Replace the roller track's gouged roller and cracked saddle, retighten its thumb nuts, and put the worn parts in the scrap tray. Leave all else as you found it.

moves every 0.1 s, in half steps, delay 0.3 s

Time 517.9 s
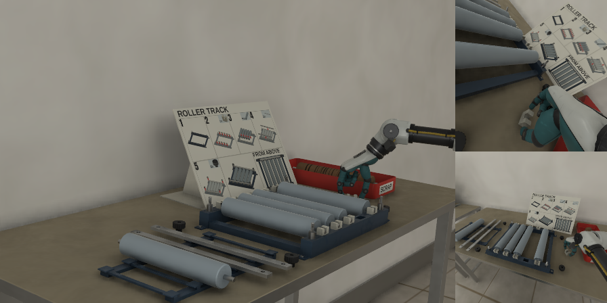C511 R599624743500600500401500512025t515519624i515575625m506543574r490540566l479539559e691569699

Ri500495500
Rt500503500i500495500
Rt500499500i500498500
Rt501511498i501488497m500500499r500500499l500500499
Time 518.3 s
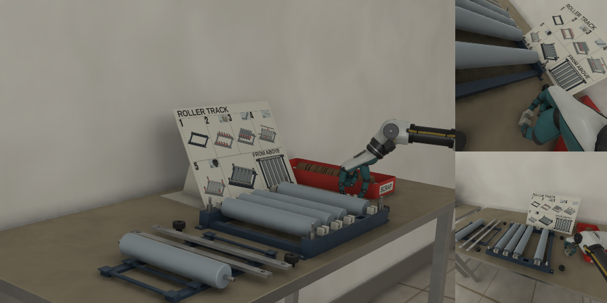C511 R599624743500600500401500512016t515524624i515568626m506543574r490540566l479539559e691569699

R499498498t502523493i503478492m500500497r500500497l501500497
Rt503531489i505471488
Rm500500497r500500497l501501497
Rt503531489i506471488m500500497r500500497l501501498
Rm500500497l500500498
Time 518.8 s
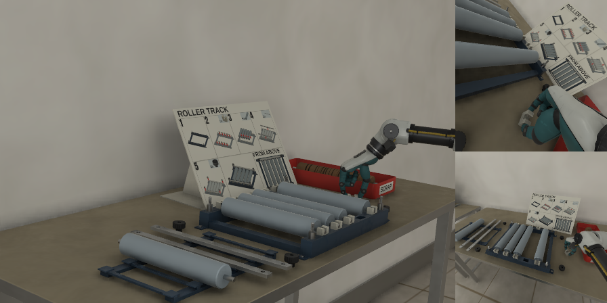C511 R599624743500600500401500512013t515525624i515565625m506543573r490540565l479539558e691569699

Rm500500497r500500497l500500498
hold
Rm500500497r500501497l500501498
R501488498
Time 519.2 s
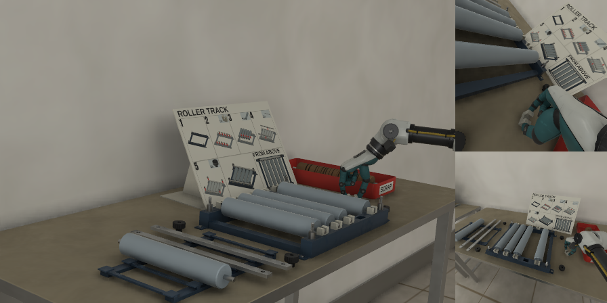C511 R599624743500600500401500512012t515526624i515565625m506543568r490540560l479539554e691569699

R501472498m500500497l500501498
R499448498m500501498r499501498
R498426499
R499416496
R500416492t502531488m500501499r500502499l500501500
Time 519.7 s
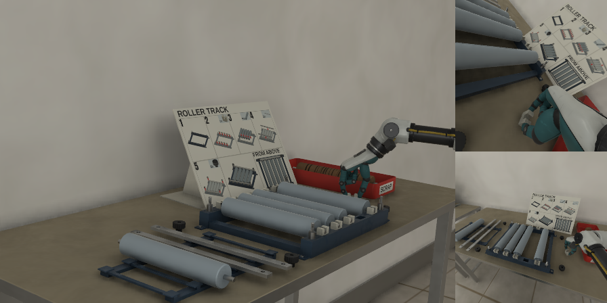C511 R599623743500600500401500512012t515526624i515565625m507543565r490541558l479541552e691568700

R498430476500492500500
R492452456500478500500
R487472437500466500500
R484484426500460500500
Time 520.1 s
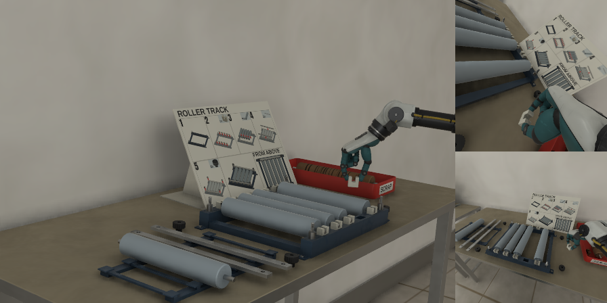C511 R599608743500600500401500512013t515526624i515565625m507544563r490542556l478541551e695561706

R482488418500460500500
R484492415498460501500
R484492417498460501500
R482492418500460500500
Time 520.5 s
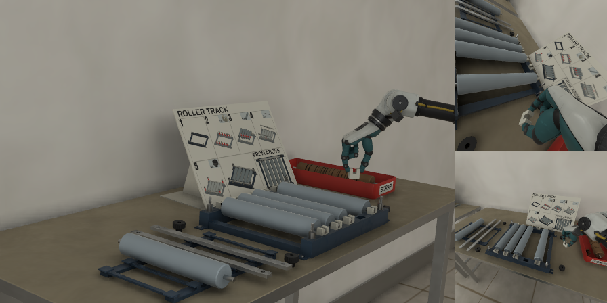C511 R597602733500600500400500494013t514527624i515565625m507545563r490543556l478542551e695558707

R484492417500462500500
R490496416500464500500
R496498414499466498500
R499500411500466500500
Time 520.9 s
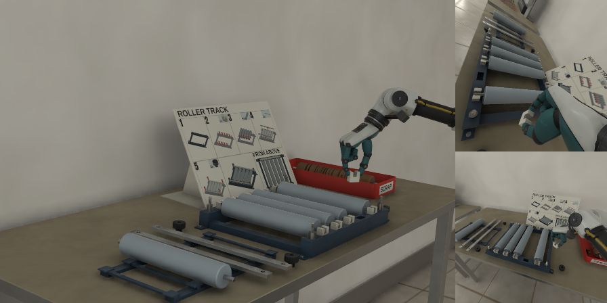C511 R594601717500600500405500468013t514527624i515565625m507545563r490543556l478542551e691564704

R499498411500468500500
R501500411498468501500
R499498411498468499500
R498500409499466498500
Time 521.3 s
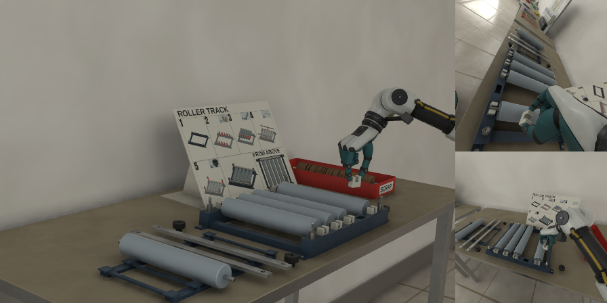C511 R592601701500600501416500446013t514527624i515565625m507545563r490543556l478542551e686571697

R499506418500470500500
R500520430500474500500
R502534452500482500500
R502542475
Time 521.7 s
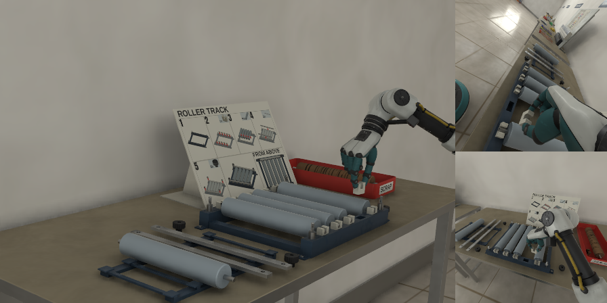C511 R592601685500600500429500430013t514527624i515565625m507545563r490543556l478542551e680580687

R502534491
R499518498
hold
hold
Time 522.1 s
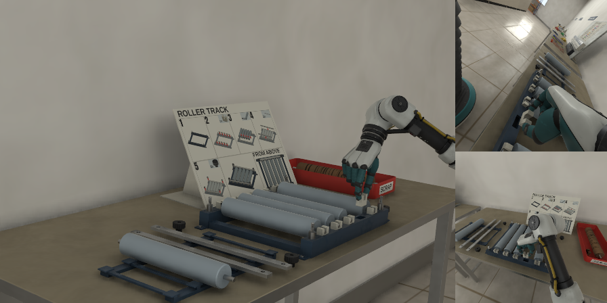C511 R592607675500600500439500421013t514527624i515565625m507545563r490543556l478542551e676586677

hold
R501496498
hold
hold
hold
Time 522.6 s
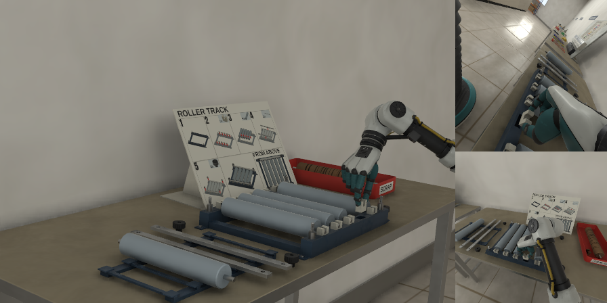C511 R592610675500600500439500421013t514527624i515565625m507545563r490543556l478542551e676587675

R499502498
R501506498
R501510498500502500500
R501510498
R501510498500502500500
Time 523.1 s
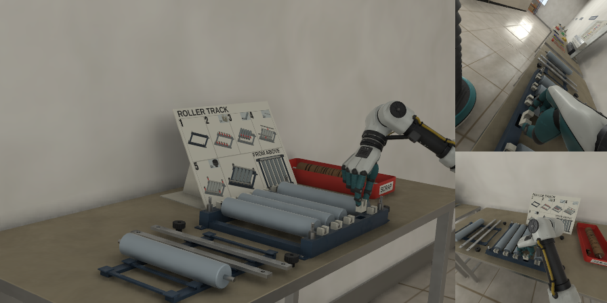C511 R592610675500600500439500421013t514527624i515565625m507545563r490543556l478542551e677587676

R501510498
hold
hold
hold
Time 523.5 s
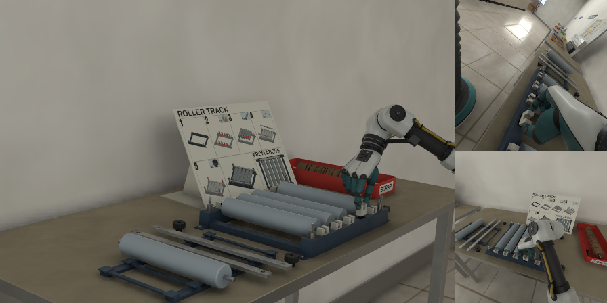C511 R593613675500600500438500422013t514527624i515565625m507545563r490543556l478542551e677587675

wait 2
R499500498
R499502496
R499502496
R499502496
R499502498
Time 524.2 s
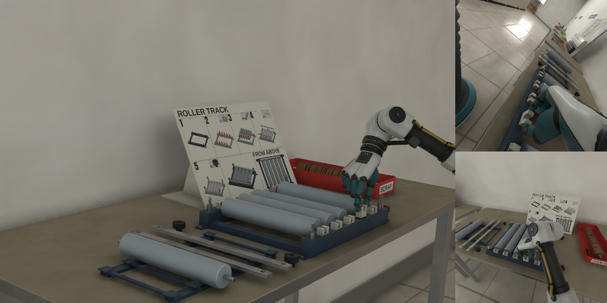C511 R593614675500600500438500422013t514527624i515565625m507545563r490543556l478542551e678588674

R499504498
R499504498
hold
R501500498
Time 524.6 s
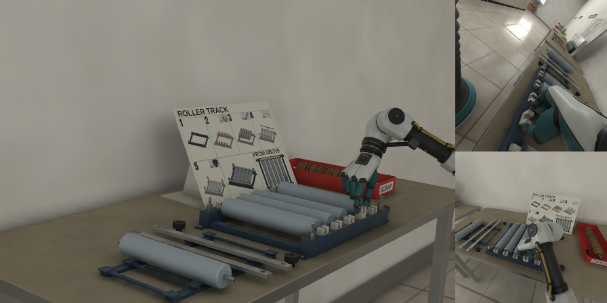C511 R592615675500600500438500422013t514527624i515565625m507545563r490543556l478542551e678588673

hold
hold
hold
hold
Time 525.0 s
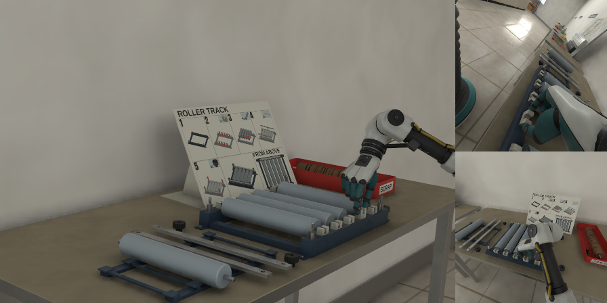C511 R592616675500600500438500422013t514527624i515565625m507545563r490543556l478542551e678588673

R499500498
R499502498t504530489
R499504498
R499504498
R499506498
R499506498
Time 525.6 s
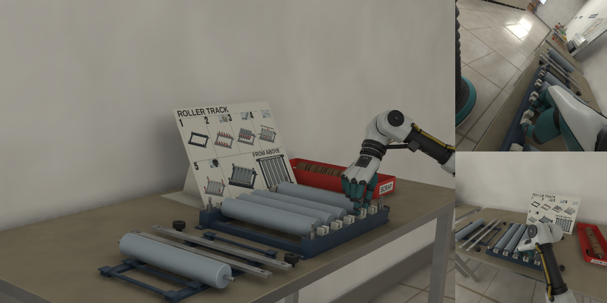C511 R592616675500600500438500422013t514527624i515565625m507545563r490543556l478542551e678588673

R499506498
R501504496
R501504496
hold
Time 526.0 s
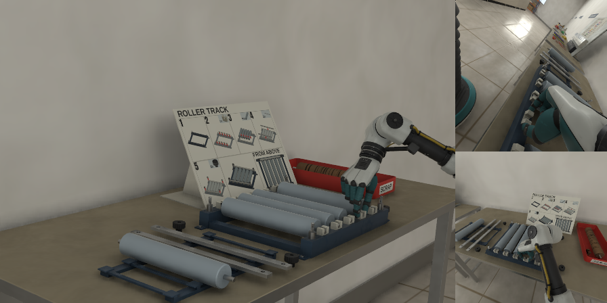C511 R592618675500600500438500422013t515527624i515565625m507545563r490543556l478542551e678589672

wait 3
R499500498t502516496i503484496
R499498498t500501500i500499500
Rt500498500i500502500
R501494498t500496500i500504500
R501480498t500492500i500508500m500499503r500499502l500499501
R501462498i500508500m500499507r500497503l500500503
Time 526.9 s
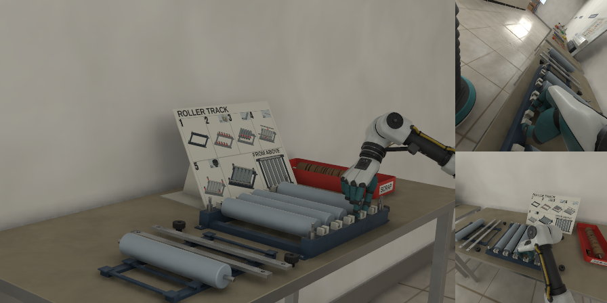C511 R592618674500600500438500422014t515526624i515566626m507545563r490543556l478542551e678589672

R499452498t500497500i500505500m500498507r500499505l500499503
R501452498i500501500m500500507r500499503l501498506
R501468498m500500505r500501505
R499484498r500499505l500500503
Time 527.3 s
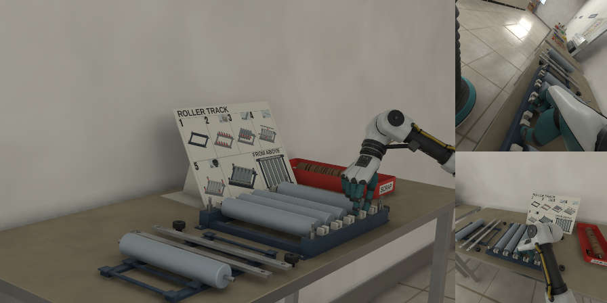C511 R592615674500600500438500422025t514519624i515573626m507544566r490542558l478541552e678588673

Rl500500502
Rr500500502
Rr500500501
hold
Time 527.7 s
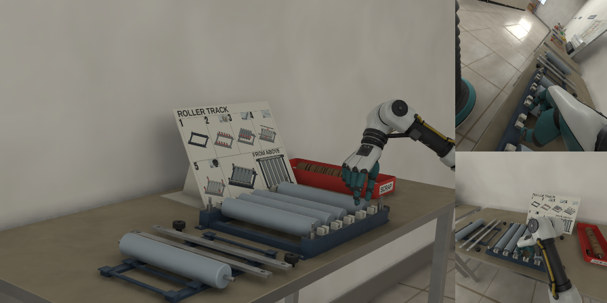C511 R592609674500600500438500422025t514519624i515575626m507543573r490541564l478539558e677587676

hold
Ri500501500m500500501
Rt500493501i502509501m499501512
Rt500482501i504520501m498513534
Rt501474499i506523499m499544547
Rt501476498i506519498m501558537
Ri505512498m502542516
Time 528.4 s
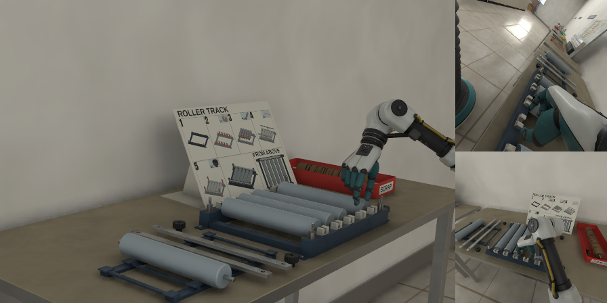C511 R592609674500600500438500422028t514517625i515577626m506543577r490540566l478539559e677587676

Rm501525502
Ri501502499m500510499
hold
hold
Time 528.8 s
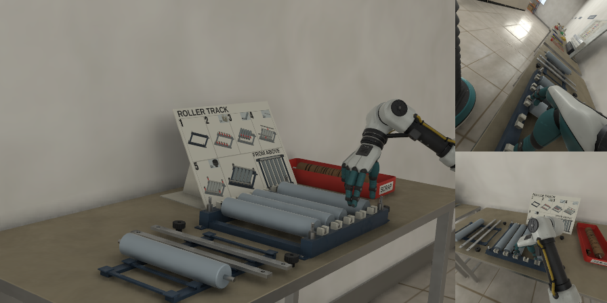C511 R592609674500600500438500422096t515489623i522604625m506596626r490540566l478539559e677587676

R487488499t500512501i500494500m500493500
R471478500t500517502i501491500m500488500
R448468499500498500500t500515501i501491500m500488500
R434466499t500512500i500491499m500488500
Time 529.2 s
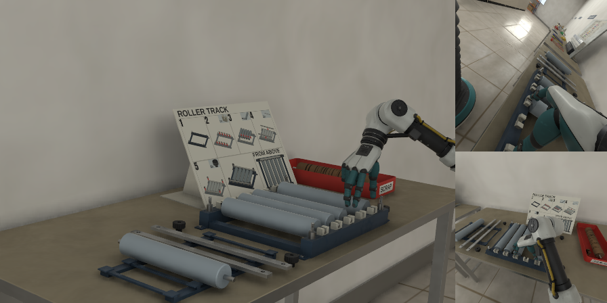C511 R592609674500600500438500422096t515487623i523602626m506606625r490540566l478539559e677587676

R420472496500498500500t500511500i500490500m500488500
R415482494t500511500i500489500m500488500
R413492492499500502500t500504500i500490500m500489500
R415494494t500502500i500496500m500495500
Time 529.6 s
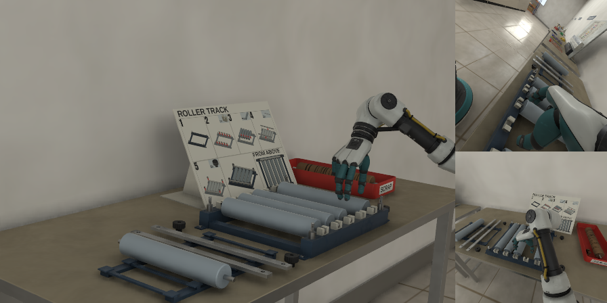C511 R584604675500600500438500421071t515505625i524591626m506592625r490540566l478539559e666586673

R415496494499500502500t500502500i500497500m500496500
R413494492499500502500t500506499i500497499m500497499
R413494492499500502500t500502500i500498500m500499500
R417496491499500504500t500509499i500495499m500495499r500500499
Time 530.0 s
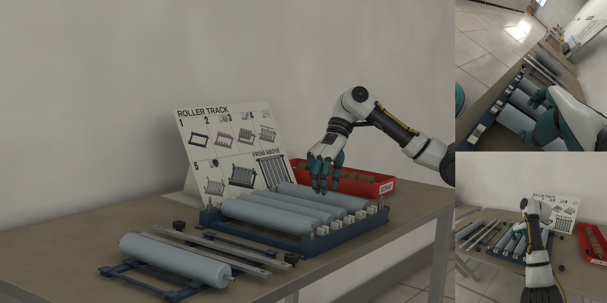C511 R568602674500600498439499421050t515514625i524579626m506579625r490540566l478539559e648581666

R428506492t500499500i500501500m500501500r500500501
R443518495i500501500
R466530497r500500501
R487534497
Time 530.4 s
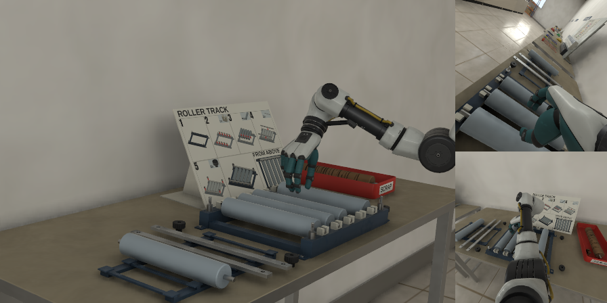C511 R551602673499600497439497421042t515519624i524576625m506576625r490540566l478539559e633571663

R499524498
hold
hold
hold
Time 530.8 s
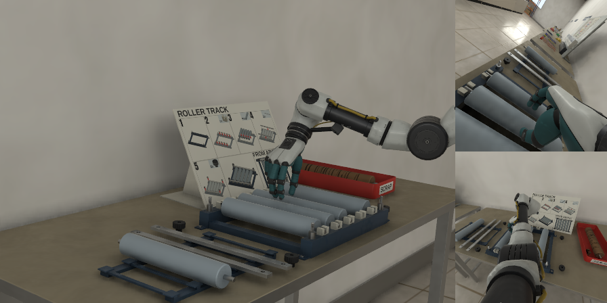C511 R543607673498600497439496421045t515517624i524577625m506577625r490540566l478539559e627565661

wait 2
R503496497498500501500
hold
R503496497
hold
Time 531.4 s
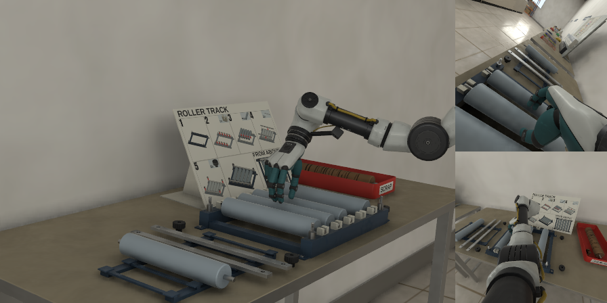C511 R543609673498600497439496421045t515517624i524577625m506577625r490540566l478539559e627565661

hold
R501506498
R501518498
R501526498
R503526497
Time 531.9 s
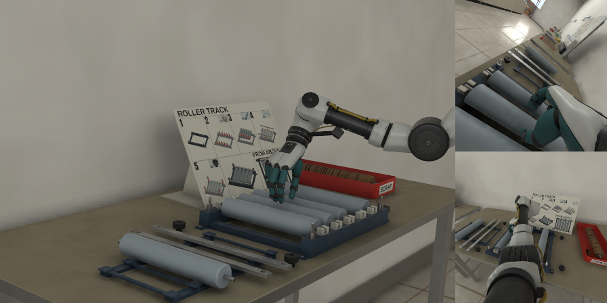C511 R543609672498600496439495421045t515517624i524577625m506577625r490540566l478539559e627566661

R502520499
R504514499
R502510499
R501510498
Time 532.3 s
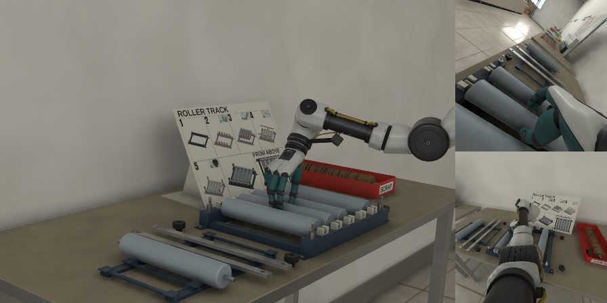C511 R543614672498600496439495421045t515517624i524577625m506577625r490540566l478539559e627566661

R501510498
R501512496m500501501
R501516496t499500500m500502501
R501520496
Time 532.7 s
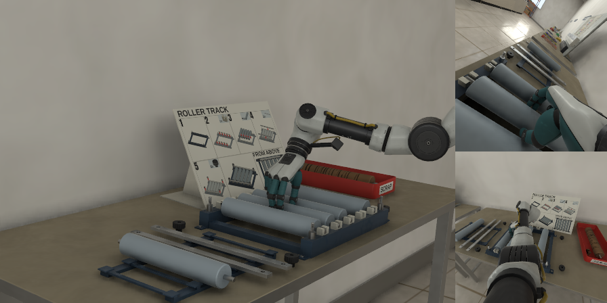C511 R543617673497600496439495421045t515516624i524577625m506576624r490540566l478539559e627566661

hold
Rm500504502
Rm500505502
hold
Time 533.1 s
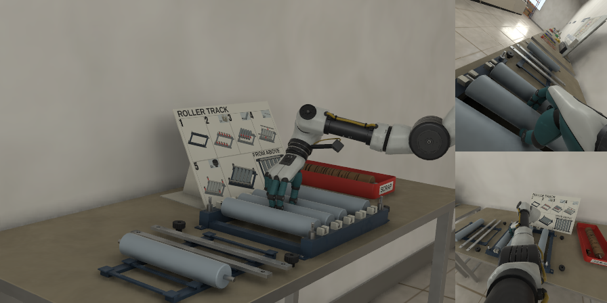C511 R543617673496600495439494421045t515516624i524577625m507574624r490540566l478539559e627565662

R503518495503500495500t499501501m499506502
hold
Rm499507502
Rt500501500
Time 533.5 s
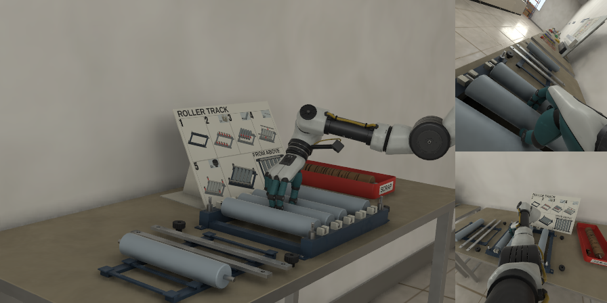C511 R543617673495600495439493421045t515516624i524577625m507575625r490540566l478539559e627565662

Rt500502499i500495500m500502500
Rm500501500
Rt501508499i500498500m500498499r500500499
Rt502522496i499492499m499492498r500500497l501500498
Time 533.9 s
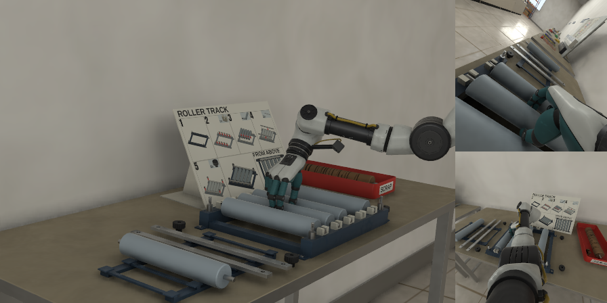C511 R543617673495600496439493421045t515516625i524577625m507575626r490540566l478539559e628566662

Rt503534491i498486497m499486496
Rt503538488i498484496m499484495r500500497l501500497
Rr500500497
Rr500500497l501500498
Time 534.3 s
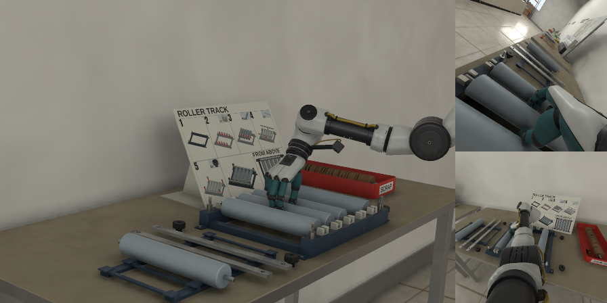C511 R543617673495600495439493421042t515517625i524575625m507574625r490540565l479539558e628566662

R502514493r500500497l500500498
R502510493r500500497l500500498
R502504493
R503496495r500501497l500501498
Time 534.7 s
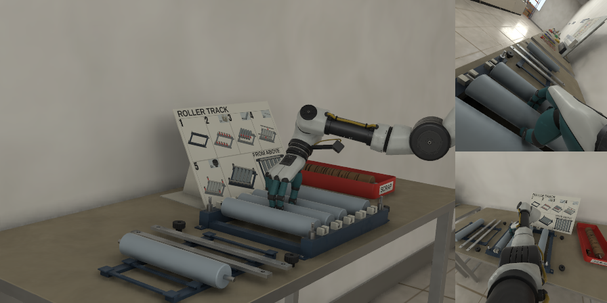C511 R543617673495600495439493421041t515518624i523575625m507574625r490540561l479539555e628565662

R503490495
R500484494
R500478494r500501499l500501499
R501474496
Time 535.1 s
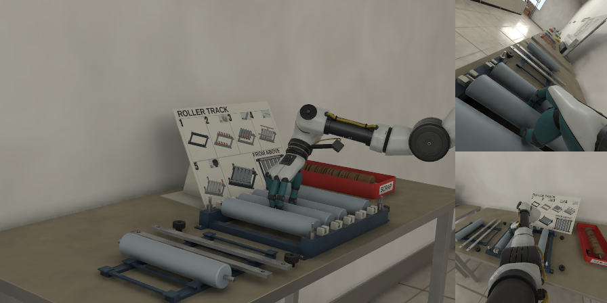C511 R543617673496600496439494421041t515518624i523575625m507575625r490541558l479540553e628566661

R503472497
R502474499m499482494r499501499l500501499
R502478499
R502482499
